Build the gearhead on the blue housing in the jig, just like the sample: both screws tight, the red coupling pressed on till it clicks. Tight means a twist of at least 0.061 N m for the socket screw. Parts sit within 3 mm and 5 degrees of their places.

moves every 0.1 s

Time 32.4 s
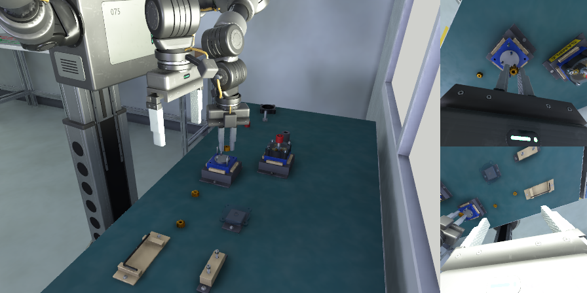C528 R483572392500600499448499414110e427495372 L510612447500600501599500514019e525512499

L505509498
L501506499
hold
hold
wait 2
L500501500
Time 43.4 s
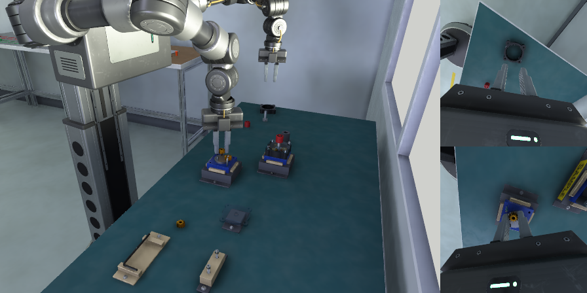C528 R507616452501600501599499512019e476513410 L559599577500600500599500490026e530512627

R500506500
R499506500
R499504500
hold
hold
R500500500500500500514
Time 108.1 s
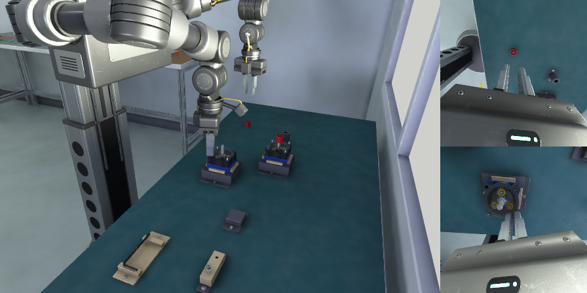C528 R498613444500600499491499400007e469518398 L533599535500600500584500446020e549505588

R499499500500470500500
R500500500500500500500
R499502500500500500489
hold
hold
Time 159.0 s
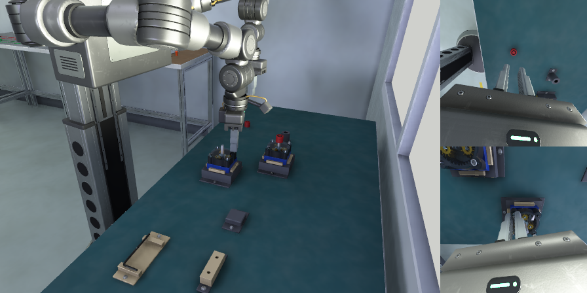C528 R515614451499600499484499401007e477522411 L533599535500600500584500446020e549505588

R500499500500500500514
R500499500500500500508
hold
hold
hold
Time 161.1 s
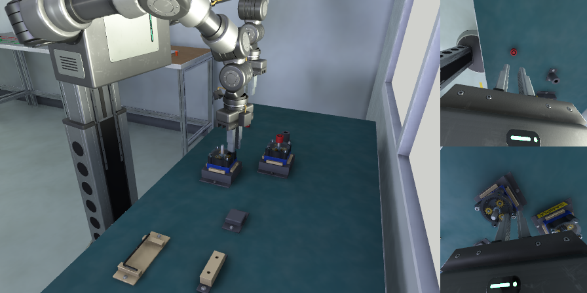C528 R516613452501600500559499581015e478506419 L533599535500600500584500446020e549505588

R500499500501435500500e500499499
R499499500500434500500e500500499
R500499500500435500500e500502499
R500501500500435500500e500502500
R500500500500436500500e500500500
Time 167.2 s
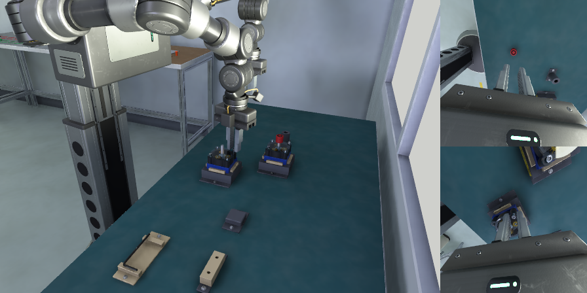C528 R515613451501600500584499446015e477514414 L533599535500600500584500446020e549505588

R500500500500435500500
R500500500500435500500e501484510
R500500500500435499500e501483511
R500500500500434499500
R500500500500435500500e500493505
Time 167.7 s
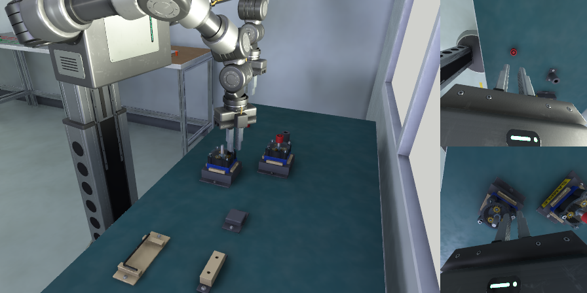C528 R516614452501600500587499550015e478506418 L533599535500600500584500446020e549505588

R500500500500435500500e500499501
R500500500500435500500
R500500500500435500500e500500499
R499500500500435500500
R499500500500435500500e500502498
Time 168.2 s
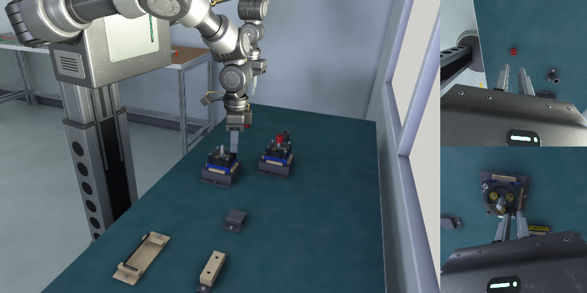C528 R516614452500600501496499600015e478506419 L533599535500600500584500446020e549505588

R500499500500434500500e500500500
R500500500500435500500e500502499
R500500500500435500500e500502498
R500500500500435500500e500500500
R500500500500435500500e500501499
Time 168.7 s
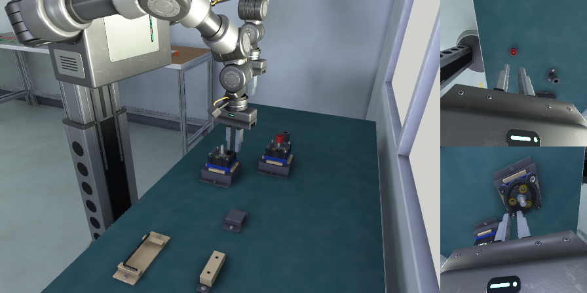C528 R515614452499600500409499542015e478506419 L533599535500600500584500446020e549505588

R500500500500435500500e500500500
R500500500500435500500e500499501
R500500500500435500500
R500500500500435500500
R499499500500448500500
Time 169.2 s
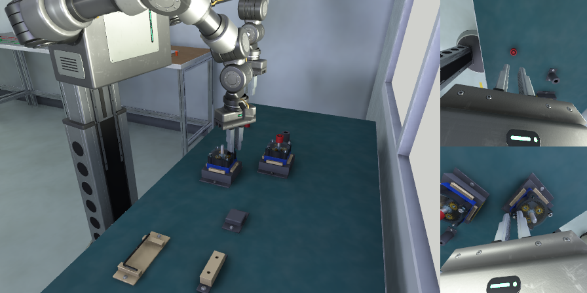C528 R515614452499600499420499440015e478504421 L533599535500600500584500446020e549505588

R499500500500471500500
hold
hold
hold
R500499500500504500485
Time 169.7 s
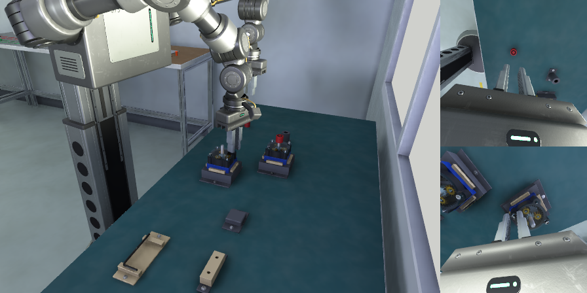C528 R515614452500600500430499428015e478502422 L533599535500600500584500446020e549505588

R500499500500511500500
R500500500500530500500
R500501500500550500500
R500501500500562500500
R500501500500565500500
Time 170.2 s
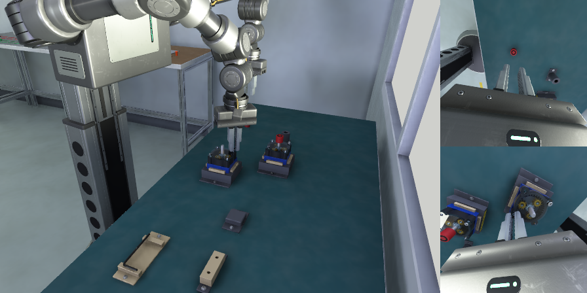C528 R515614452499600500401499488007e478506419 L533599535500600500584500446020e549505588

R500500500500564500500
R500500500500565500500
R500500500500564500500
R500500500500564500500e498514491
R500500500500564500500e499513493
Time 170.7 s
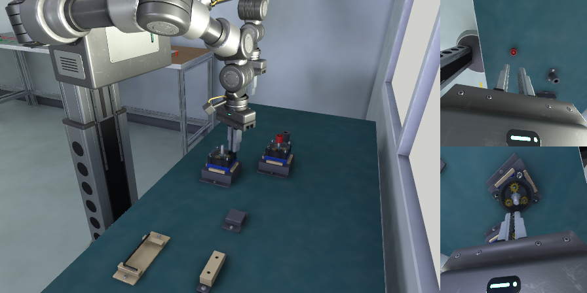C528 R515614452499600501442499581007e478514414 L533599535500600500584500446020e549505588

R500500500500565499500e499513494
R500500500500565499500
R500500500500564500500
R500500500500564500500e499508496
R500500500500564500500e500503499
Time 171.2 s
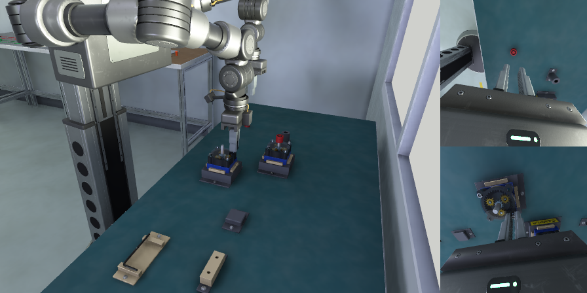C528 R516614452500600501544499590007e477520411 L533599535500600500584500446020e549505588

R500500500500564500500e500498501
R500500500500564500500e500501500
R500500500500564500500e500499501
R500500500500565500500e500501500
R500500500500565500500e501498502
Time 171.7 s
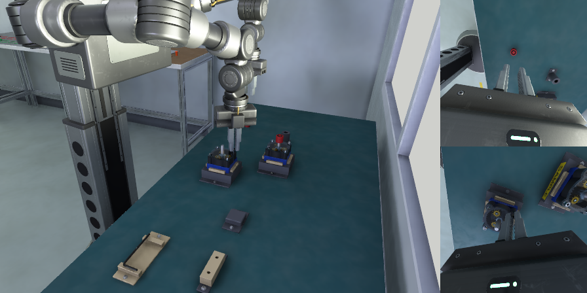C528 R516614451501600500600499504006e477520411 L533599535500600500584500446020e549505588

R500500500500565500500e500501499
R500500500500564500500e501498502
R500500500500564500500e500501500
R500500500500564500500e500498500
R500500500500564500500e500501500
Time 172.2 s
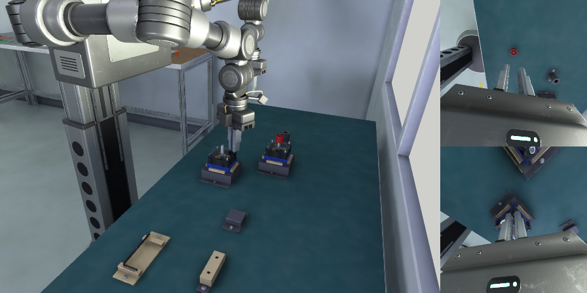C528 R515614451501600499560499420006e477520411 L533599535500600500584500446020e549505588

R500500500500564500500e499505497
R500500500500561500500e500502499
R500500500500541500500e500498500
Re500496500
hold
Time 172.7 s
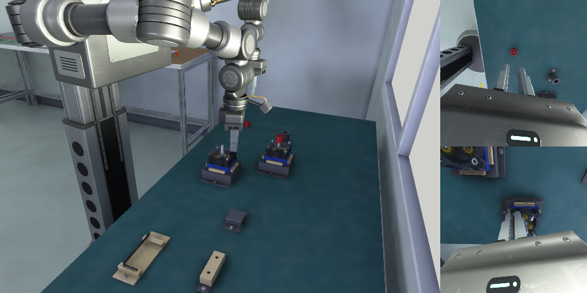C528 R515614451500600499485499401006e477520411 L533599535500600500584500446020e549505588

hold
hold
R500500500500500500514
R500500500500500500509
hold
hold
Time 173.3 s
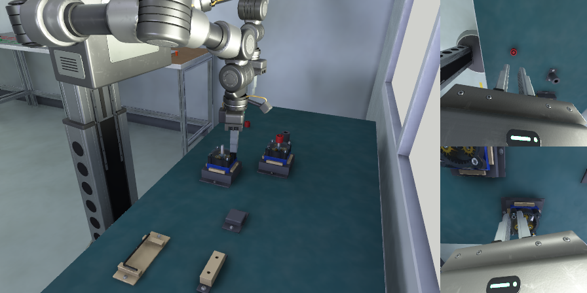C528 R515614451500600499486499401015e477520411 L533599535500600500584500446020e549505588

hold
hold
R500500500500487500500
R500500500500464500500
R500500500500445500500e501486505
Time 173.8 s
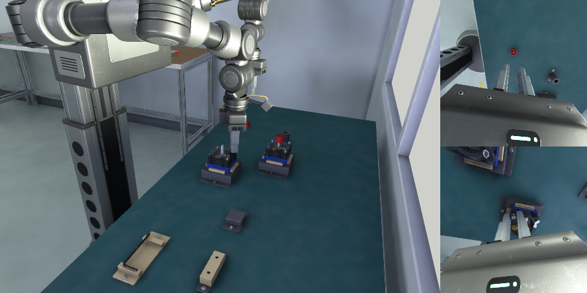C528 R515614451500600499515499401015e477519412 L533599535500600500584500446020e549505588

R500499500500436500500e501482506
R499499500500435500500e501483507
R500500500500435500500e501484507
R500500500500435500500e501485508
R500500500500434500500e501484509
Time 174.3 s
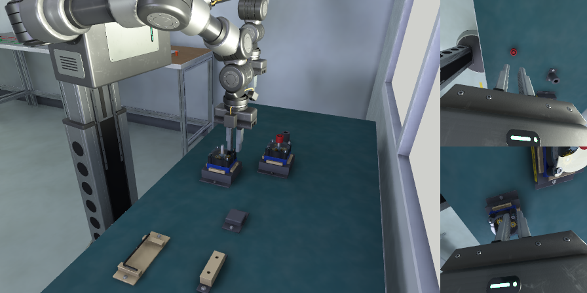C528 R516614451501600499594499466015e478511415 L533599535500600500584500446020e549505588

R499500500500435500500e501485509
R500500500500435500500e501486509
R500500500500435500500e500493505
R500500500500435500500e500498502
R500500499500435500500e499499500
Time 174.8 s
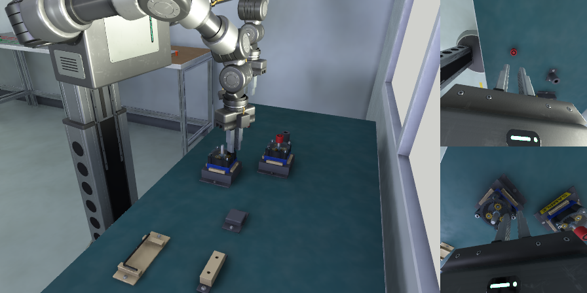C528 R516614452501600500574499568015e478507419 L533599535500600500584500446020e549505588

R500499499500435500500e500500499
R499500500500434500500e500499501
R500499501500435500500e500500499
R500500500500435500500e500499501
R500500500500435500500e500501500
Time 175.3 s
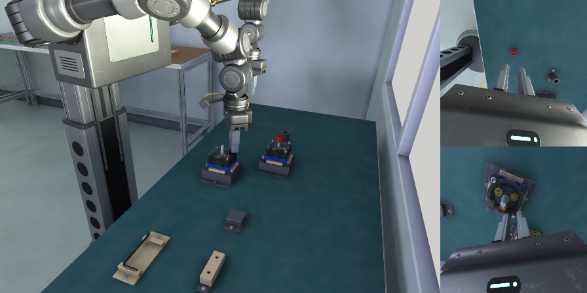C528 R516614452500600501474499596015e478506419 L533599535500600500584500446020e549505588

R500500499500435500500e500500500
R500500500500435500500e500499501
R500500500500435500500e500500500
R499500501500435500500e500501500
R499500500500436500500e500501499
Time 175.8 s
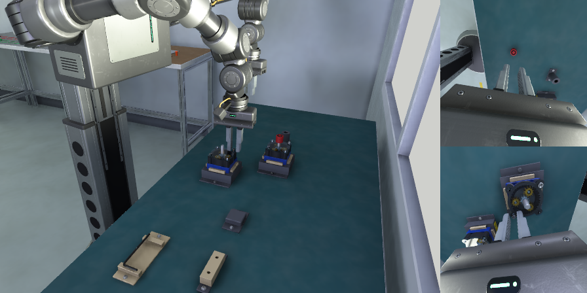C528 R515614452499600500402499522015e478506419 L533599535500600500584500446020e549505588

R500500500500435500500e500501499
R500500500500435500500e501499501
R500500500500435500500
R500500500500448500500
R499500499500471501500
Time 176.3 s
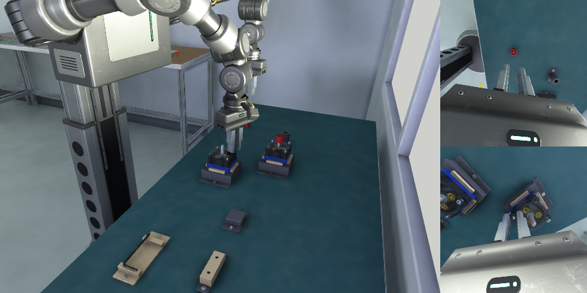C528 R515614452500600500428499431015e478504420 L533599535500600500584500446020e549505588

R499499500500490501500
hold
hold
R500500500500505500485
R500500500500512500500
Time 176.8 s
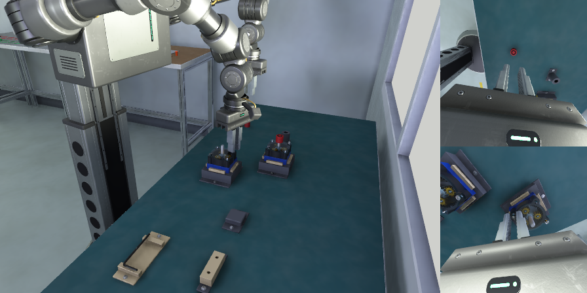C528 R515614452499600500428499431008e479504421 L533599535500600500584500446020e549505588

R500500500500531500500
R500500500500549500500
R500500500500561500500
R500500500500564500500
R500500500500565500500
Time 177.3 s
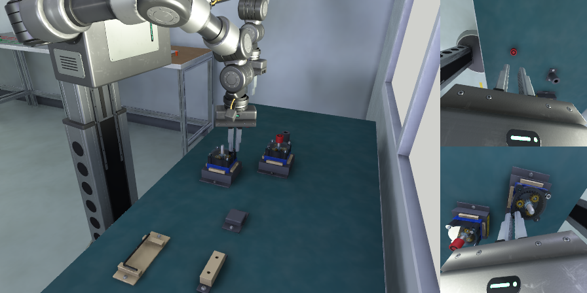C528 R515614452499600500400499510007e478509416 L533599535500600500584500446020e549505588

R500500500500565500500
R500500500500564500500
R500500500499565500500e499513494
R500500500499564500500e499513495
R500500500500564500500e498513494
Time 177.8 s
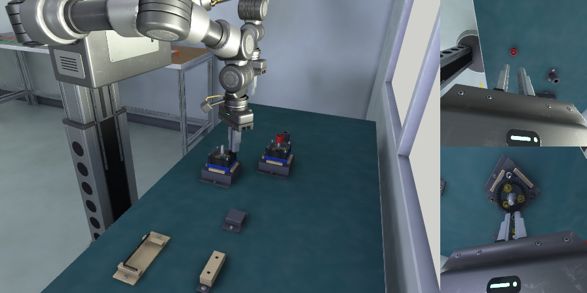C528 R515614452499600501452499588007e477517413 L533599535500600500584500446020e549505588

R500500500500564499500
R500500500500565500500e499506496
R500500500500565500500e500504499
R500500500500564500500e501498502
R500500500500565500500e500501500
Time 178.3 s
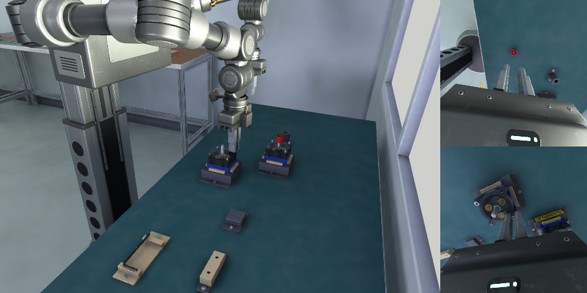C528 R516614452501600501554499584007e477520411 L533599535500600500584500446020e549505588

R500500500500565500500e500498501
R500500500500565500500e500502500
R500500500500564500500e501498503
R500500500500564500500e500501499
R500500500500565500500e501498502
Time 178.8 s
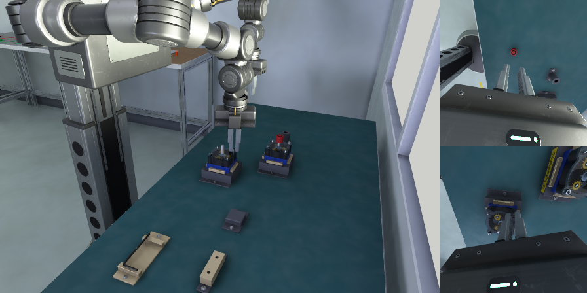C528 R516614451501600500598499482007e477520411 L533599535500600500584500446020e549505588

R500500500500565500500e500502500
R500500500500565500500e500498500
R500500500500565500500e500502500
R500500500500565500500e500498500
R500500500500564500500e500502499
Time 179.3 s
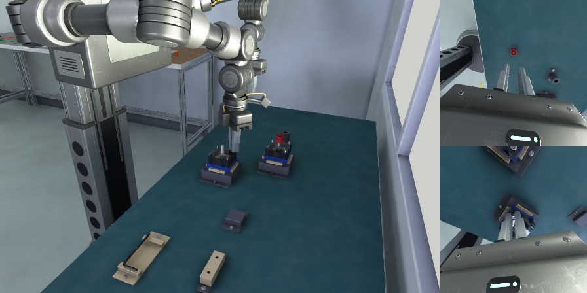C528 R515614451500600499530499405007e477520411 L533599535500600500584500446020e549505588

R500500500500560500500e499505497
R500500500500541500500
hold
hold
hold
hold
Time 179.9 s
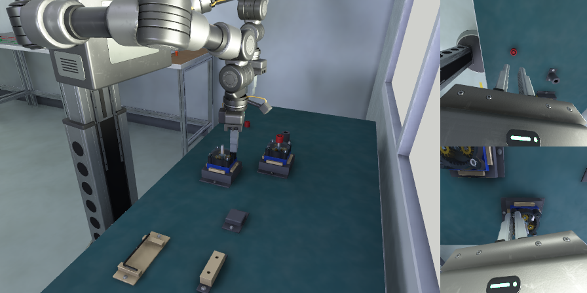C528 R515614451500600499484499401007e477522411 L533599535500600500584500446020e548505588

R500500500501500500514
R500500500501500500508
hold
hold
hold
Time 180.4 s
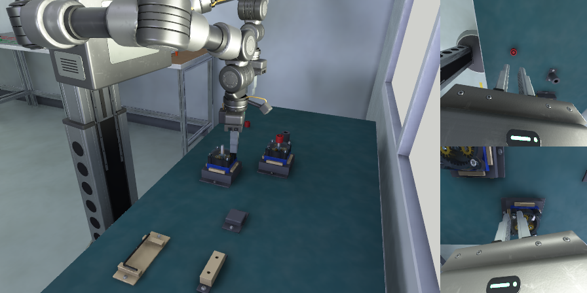C528 R515614451500600499484499401015e477522411 L533599535500600500584500446020e548506588

hold
R500499500499488500500
R500499500500466500500
R500500500500447500500
R500500500500439500500e501485505
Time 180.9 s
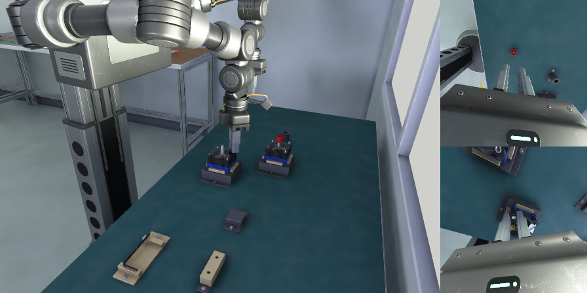C528 R515614451500600499521499402015e477520411 L533599535500600500584500446020e548505588

R500500500500438500500e501483507
R500499500500438500500e501483507
R499500500500438500500e500485506
R500499499500438500500e501484507
R499501499500437500500e501486508
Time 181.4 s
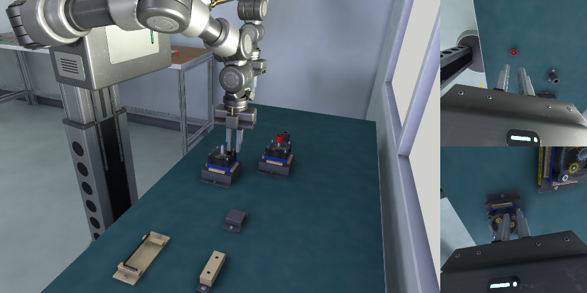C528 R516614451500600500598499479015e478512415 L533599535500600500584500446020e548506588

R500500500500438500500e501485508
R499501500500438500500e501486509
R500499500500438500500
R500500500500438500500e500494504
R500500500500438500500e499499500
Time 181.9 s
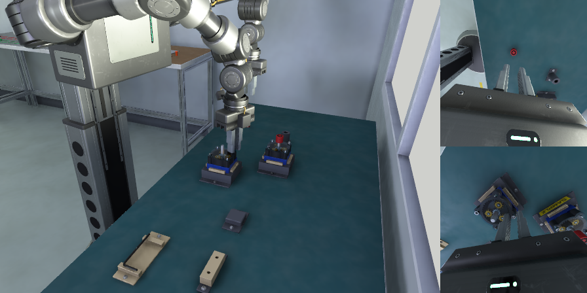C528 R516614452500600500568500573015e478506419 L533599535500600500584500446020e549505588

R500500500501439500500e499500498
R500499500501438500500e499501498
R500499500500438500500e500498500
R499500500500438500500e500500500
R500500500500438500500e500498502
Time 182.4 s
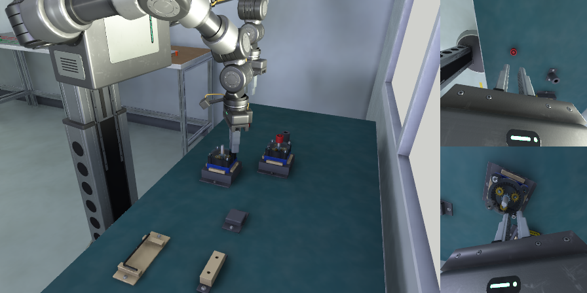C528 R515614452500600501472499596015e478506419 L533599535500600500584500446020e548505588

R500501500500438500500e500502499
R500500500500438500500e500501500
R500499500500437500500e500500499
R500500500500437500500e500499501
R500499500500438500500e500498501
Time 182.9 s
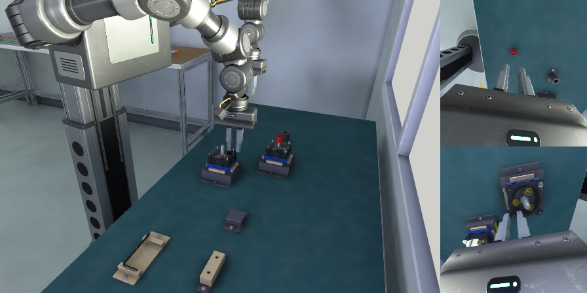C528 R515614452499600500403499524015e478506419 L533599535500600500584500446020e548505588

R500500500500438500500e500500500
R500500500500438500500e500498501
R500500500500450500500
R499500500500473500500
hold
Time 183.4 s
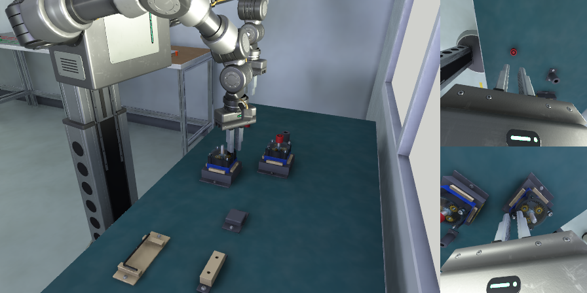C528 R515614452499600499413499450015e478505420 L533599535500600500584500446020e548505588

hold
hold
R500500500500504500485
R500500500500511500500
R500500500500531500500
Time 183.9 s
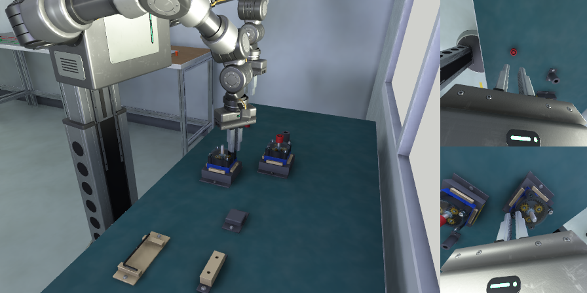C528 R515614452499600499409499459008e478505420 L533599535500600500584500446020e548505588

R500500500500551500500
R500500500500564500500
R500500500500566500500
R500500500500567500500
R500500500500566499500
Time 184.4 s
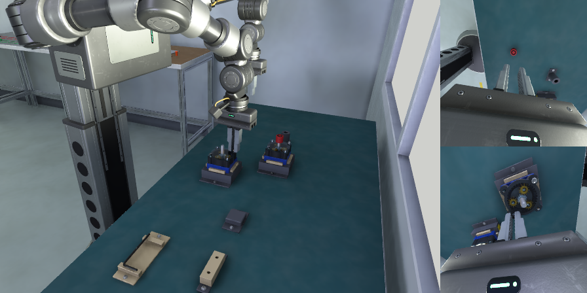C528 R515614452499600500413499549007e478513415 L533599535500600500584500446020e548505588

R500500500500566499500
R500500500500567500500e498513492
R500500500500567500500e499513494
R500500500500567500500e499513495
R500500500500566500500e499505497
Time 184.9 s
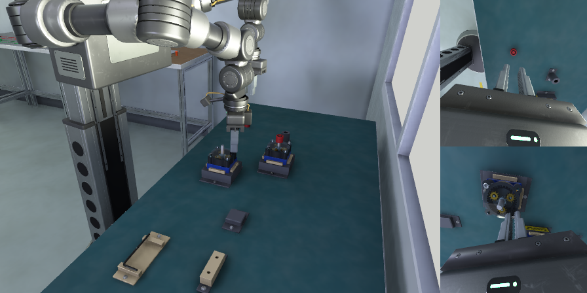C528 R516614452500600501516499599007e477520411 L533599535500600500584500446020e548505588

R500500500500567500500e499503497
R500500500500566500500e500498500
R500500500500567500500e500502499
R500500500500567500500e500498501
R500499500500567500500e500502500
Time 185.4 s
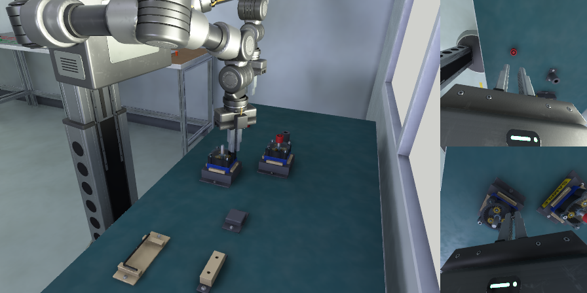C528 R516614452501600501592499540007e477520411 L533599535500600500584500446020e549505588

R500499500500566500500e500498501
R500499500500567500500e500501500
R500499499500567500500e500498501
R500499500500567500500e500501500
R500499500500567500500e501498502
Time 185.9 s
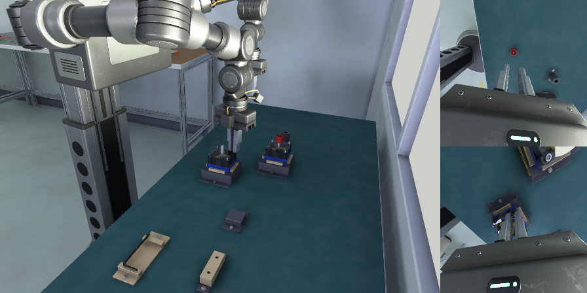C528 R515614451501600499569499428007e477520411 L533599535500600500584500446020e548506588

R500499500500564500500e500501500
R500500500500479500500e500500500
R499500500500455500500
hold
hold
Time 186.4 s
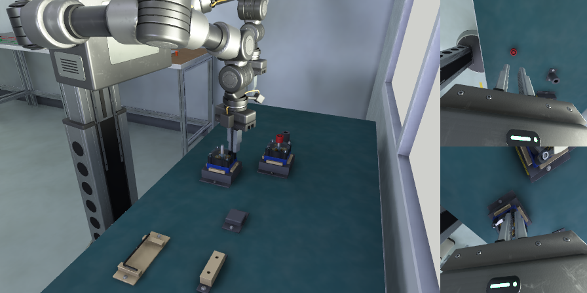C528 R515614451501600499574499433007e477521411 L533599535500600500584500446020e548506588

hold
R500500500500508500500
R500500500500516500500
R500500500500521500500e500499500
R500500500500499500500e500500500
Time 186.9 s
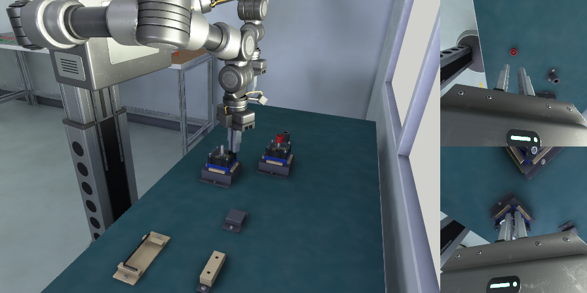C528 R515614451501600499562499421007e477521411 L533599535500600500584500446020e548506588

hold
hold
hold
hold
R500500500500500500514
R500500500500500500509
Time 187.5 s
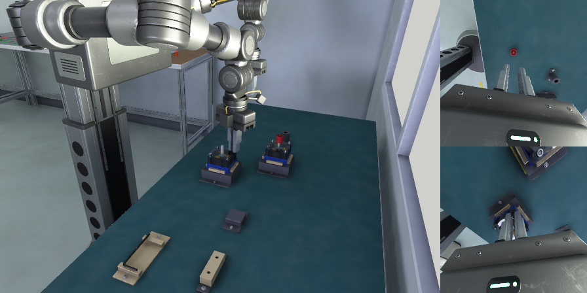C528 R515614451501600499568499427011e477521411 L533599535500600500584500446020e548506588

hold
hold
hold
R499497500
R500492500e499490500
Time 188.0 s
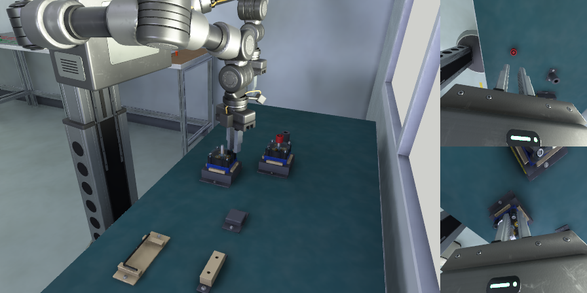C528 R515614451501600499568499427016e477521411 L533599535500600500584500446020e548506588

R498485499500497500500e498479501
R494478498500493500500e495473498
R484477494500483500500e490474490
R475480490500472500500e486477482
R468488487500462500500e483481478
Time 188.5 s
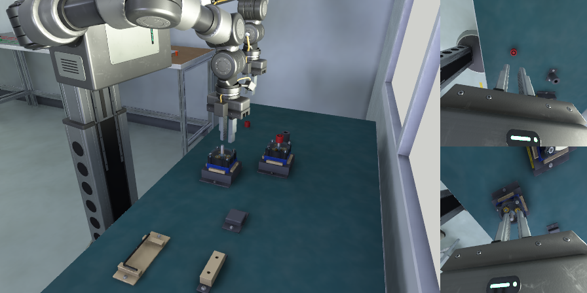C528 R509604449501600499585498448016e473510408 L533599535500600500584500446020e548506588

R465495485500459501500e483486478
R471506487500465501500
R480512492500476501500
R489519496500487500500e499518492
R496522499
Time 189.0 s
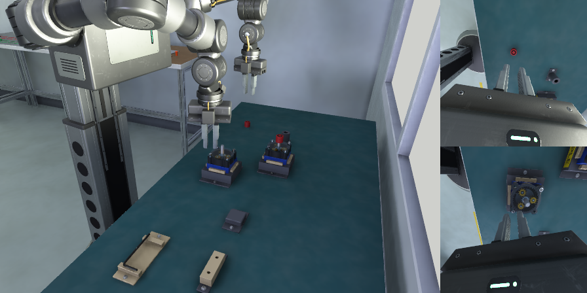C528 R498609444501600500599499489016e468510400 L533599535500600500584500446020e548506588

R499519500
R500514500
R500507500
hold
hold
R500499500500500500484
